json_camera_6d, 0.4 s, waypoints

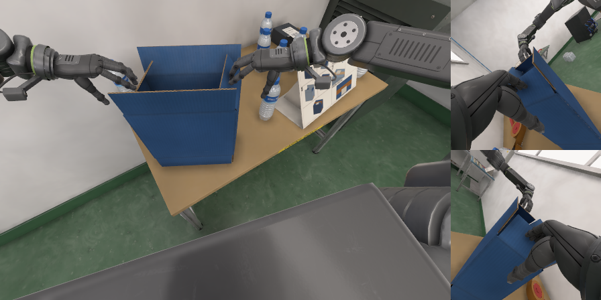R 57 -156 450, -42 41 81, -90 -31 -31, 78, tips 12 -7 104, 17 84 106, 2 83 105, -10 86 102, -23 85 87. L -259 -140 440, 41 37 83, -88 39 26, 77, tips 12 7 104, 17 -79 107, 3 -85 106, -10 -86 103, -23 -85 87. Base. Head -17 60. Camera 633, 0 -50 -87
{"right": {"position": [0.057, -0.156, 0.450], "rotation": [-0.121, 0.860, -0.496, -0.898, -0.307, -0.314], "gripper": 0.078, "thumb": [0.012, -0.007, 0.104], "index": [0.017, 0.084, 0.106], "middle": [0.002, 0.083, 0.105], "ring": [-0.010, 0.086, 0.102], "little": [-0.023, 0.085, 0.087]}, "left": {"position": [-0.259, -0.140, 0.440], "rotation": [0.228, 0.843, -0.487, -0.885, 0.388, 0.257], "gripper": 0.077, "thumb": [0.012, 0.007, 0.104], "index": [0.017, -0.079, 0.107], "middle": [0.003, -0.085, 0.106], "ring": [-0.010, -0.086, 0.103], "little": [-0.023, -0.085, 0.087]}, "base": [0.000, 0.000, 0.000], "head": [-0.297, 1.045]}

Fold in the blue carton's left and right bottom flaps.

{"right": {"position": [0.037, -0.129, 0.492], "rotation": [-0.111, 0.861, -0.496, -0.977, -0.186, -0.106], "gripper": 0.079, "thumb": [0.013, -0.008, 0.104], "index": [0.018, 0.085, 0.106], "middle": [0.004, 0.088, 0.105], "ring": [-0.010, 0.086, 0.102], "little": [-0.023, 0.086, 0.087]}, "left": {"position": [-0.237, -0.116, 0.484], "rotation": [0.228, 0.844, -0.485, -0.957, 0.286, 0.047], "gripper": 0.081, "thumb": [0.012, 0.007, 0.104], "index": [0.018, -0.090, 0.103], "middle": [0.003, -0.086, 0.106], "ring": [-0.010, -0.086, 0.102], "little": [-0.023, -0.085, 0.088]}, "base": [0.000, 0.000, 0.000], "head": [-0.295, 1.045]}
